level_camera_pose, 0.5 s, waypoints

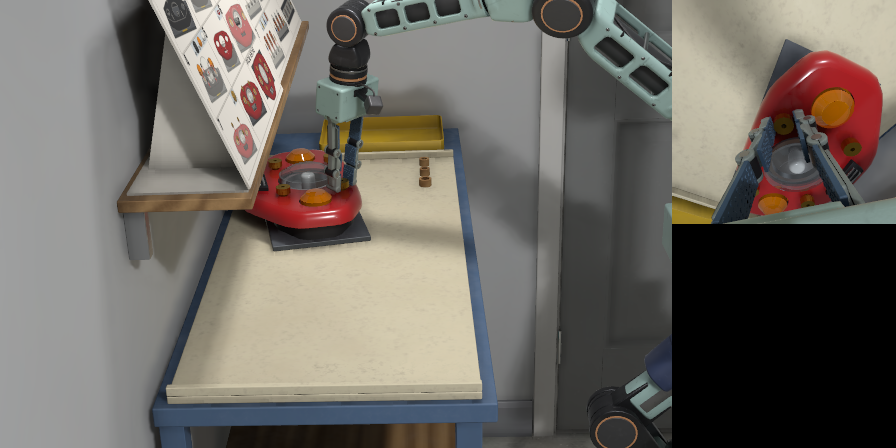R -26 706 1838, -10 99 10, -68 0 -73, 28. Base. Camera 809, -2 40 92, 100 5 0
R494677710490599510432500427028 B500500500

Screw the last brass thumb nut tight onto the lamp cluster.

R494677709490599510431500427017
